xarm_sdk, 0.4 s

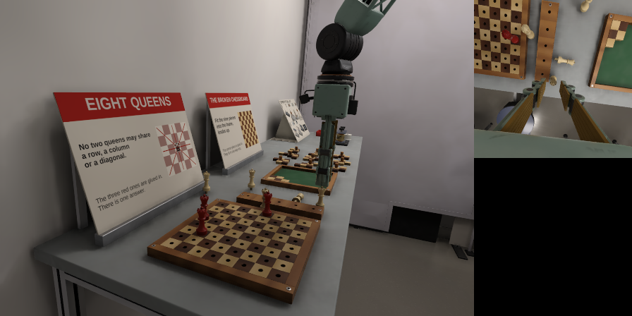R 799 -391 958, 0 0 -100, 0 -100 0, 40. Camera 716 395 1181, 39 -89 -24, -91 -41 4
arm.set_servo_cartesian([799.2, -391.2, 958.3, 180.0, -0.1, 0.1])
arm.set_gripper_position(192)

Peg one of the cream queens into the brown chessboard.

arm.set_servo_cartesian([800.1, -391.1, 933.6, 179.9, -0.1, 0.1])
